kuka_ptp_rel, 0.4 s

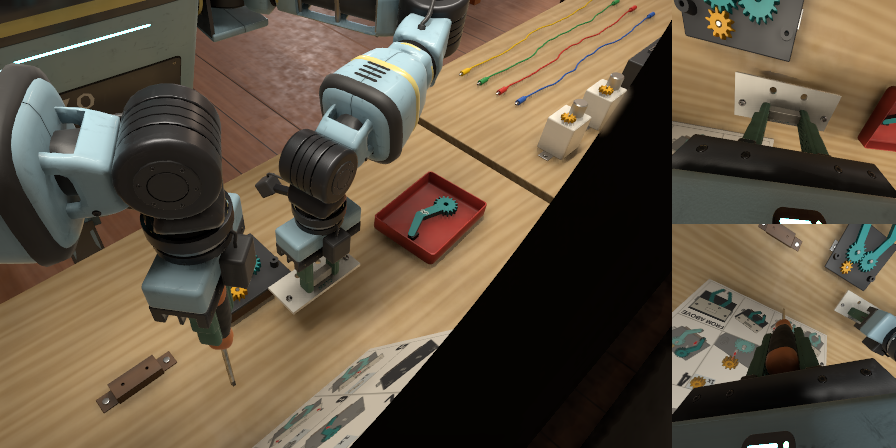R joints 131 13 -95 76 -76 92 -162, 551 -38 249, 0 0 -100, -71 71 0, 29. L joints 115 37 -101 110 -95 79 -101, 463 149 80, 0 0 -100, -10 99 0, 39. Torso joints 408. Base. Camera 838 -115 688, -53 42 -74, 60 80 2

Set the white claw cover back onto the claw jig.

R: GRIP(0.0)
L: PTP_REL {A1 0.37, A2 -4.57, A3 1.21, A4 5.82, A5 -0.25, A6 1.74, A7 10.33}
L: GRIP(28.9)
